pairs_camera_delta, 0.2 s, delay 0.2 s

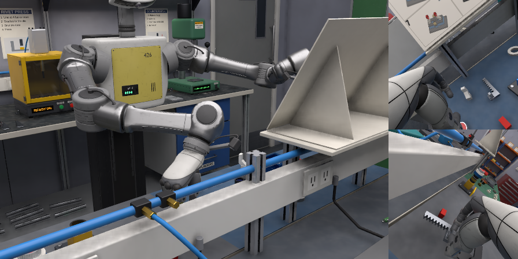R -23 198 901, 2 96 27, -67 21 -71, 0, tips 18 41 122, 19 61 124, 7 47 70, -11 45 61. L 433 -18 1337, 2 96 27, -59 -21 78, 19, tips 16 -26 122, 17 -76 123, 7 -47 80, -11 -43 71. Camera 501, -2 -96 -27

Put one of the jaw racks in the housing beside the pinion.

R: position x=+0 y=-6 z=-2 grip=+1 thumb thumb_x=+3 thumb_y=+24 thumb_z=-11 index index_x=+4 index_y=-23 index_z=-14 middle middle_x=+0 middle_y=+1 middle_z=-2 ring ring_x=+0 ring_y=+2 ring_z=-1 | L: position x=+0 y=+0 z=+0 grip=+1 thumb thumb_x=+0 thumb_y=+0 thumb_z=+0 index index_x=+0 index_y=+0 index_z=+0 middle middle_x=+0 middle_y=+0 middle_z=+0 ring ring_x=+0 ring_y=+0 ring_z=+0
